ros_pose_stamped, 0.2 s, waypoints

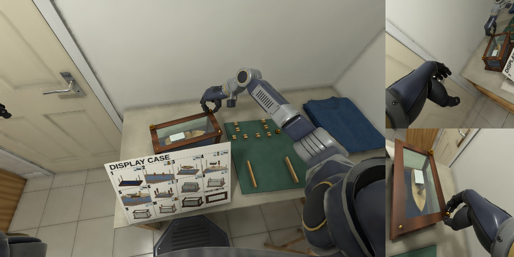R 580 -162 981, 1 0 -100, 50 87 0, 16, tips 15 31 124, 24 62 125, 6 63 125, -10 40 66, -21 39 59. L 378 412 1259, 18 -11 -98, -85 49 -21, 66, tips 15 -6 125, 21 -87 125, 4 -87 125, -12 -88 122, -27 -89 109. Base. Head -9 56. Camera 104 -9 1577, 54 -8 -84, -15 -99 0
right_pose: {position: {x: 0.5801, y: -0.1617, z: 0.9813}, orientation: {x: 0.257, y: 0.966, z: 0.000, w: 0.004}}
right_gripper: {position: 0.0162}
right_thumb: {thumb_x: 0.0149, thumb_y: 0.0312, thumb_z: 0.1240}
right_index: {index_x: 0.0236, index_y: 0.0618, index_z: 0.1254}
right_middle: {middle_x: 0.0063, middle_y: 0.0629, middle_z: 0.1250}
right_ring: {ring_x: -0.0096, ring_y: 0.0402, ring_z: 0.0657}
right_little: {little_x: -0.0210, little_y: 0.0386, little_z: 0.0594}
left_pose: {position: {x: 0.3779, y: 0.4123, z: 1.2589}, orientation: {x: -0.497, y: 0.861, z: -0.091, w: 0.051}}
left_gripper: {position: 0.0659}
left_thumb: {thumb_x: 0.0152, thumb_y: -0.0064, thumb_z: 0.1248}
left_index: {index_x: 0.0215, index_y: -0.0872, index_z: 0.1254}
left_middle: {middle_x: 0.0041, middle_y: -0.0874, middle_z: 0.1254}
left_ring: {ring_x: -0.0124, ring_y: -0.0877, ring_z: 0.1216}
left_little: {little_x: -0.0271, little_y: -0.0887, little_z: 0.1093}
base: {forward: 0.0000, left: 0.0000, turn_left: 0.000}
head: {pan: -0.149, tilt: 0.986}

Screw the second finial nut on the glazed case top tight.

right_pose: {position: {x: 0.5787, y: -0.1616, z: 0.9719}, orientation: {x: 0.266, y: 0.964, z: -0.001, w: 0.004}}
right_gripper: {position: 0.0134}
right_thumb: {thumb_x: 0.0149, thumb_y: 0.0322, thumb_z: 0.1240}
right_index: {index_x: 0.0236, index_y: 0.0608, index_z: 0.1254}
right_middle: {middle_x: 0.0063, middle_y: 0.0619, middle_z: 0.1250}
right_ring: {ring_x: -0.0096, ring_y: 0.0402, ring_z: 0.0658}
right_little: {little_x: -0.0207, little_y: 0.0387, little_z: 0.0594}
left_pose: {position: {x: 0.3767, y: 0.4122, z: 1.2593}, orientation: {x: -0.497, y: 0.861, z: -0.091, w: 0.051}}
left_index: {index_x: 0.0215, index_y: -0.0870, index_z: 0.1254}
left_middle: {middle_x: 0.0041, middle_y: -0.0877, middle_z: 0.1253}
left_ring: {ring_x: -0.0121, ring_y: -0.0881, ring_z: 0.1216}
left_little: {little_x: -0.0275, little_y: -0.0897, little_z: 0.1090}
